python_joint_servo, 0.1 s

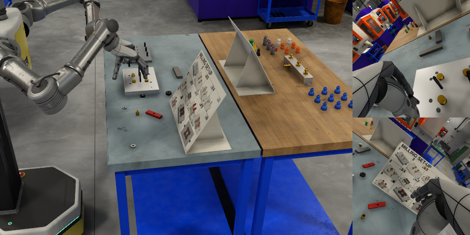R joints 56 74 -25 111 -109 90 -138, 581 -301 260, 0 0 -100, 100 0 0, 104, tips 9 -10 133, 25 112 135, 7 113 135, -11 113 131. L joints 86 58 -98 130 46 -90 128, 601 187 87, 5 3 -100, -86 -51 -6, 0, tips 18 -41 123, 19 -63 124, 7 -48 70, -11 -45 62. Torso joints 705. Base. Camera 514 -1835 1035, 14 83 -54, 99 -17 0
right.servo_j([0.981, 1.293, -0.434, 1.932, -1.903, 1.577, -2.403])
right.gripper.move(0.104)
right.move_thumb(0.009, -0.010, 0.133)
right.move_index(0.025, 0.112, 0.135)
right.move_middle(0.007, 0.113, 0.135)
right.move_ring(-0.011, 0.113, 0.131)
left.servo_j([1.493, 1.005, -1.717, 2.266, 0.809, -1.572, 2.240])
left.gripper.move(0.000)
left.move_thumb(0.018, -0.041, 0.123)
left.move_index(0.019, -0.063, 0.124)
left.move_middle(0.007, -0.048, 0.070)
left.move_ring(-0.011, -0.045, 0.062)
torso.move(0.705)
base.move(0.000, 0.000, 0.000)

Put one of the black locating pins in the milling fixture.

right.servo_j([0.978, 1.293, -0.435, 1.935, -1.905, 1.574, -2.400])
left.servo_j([1.485, 0.927, -1.713, 2.246, 0.808, -1.593, 2.274])
left.move_thumb(0.018, -0.047, 0.121)
left.move_index(0.020, -0.056, 0.121)
torso.move(0.707)
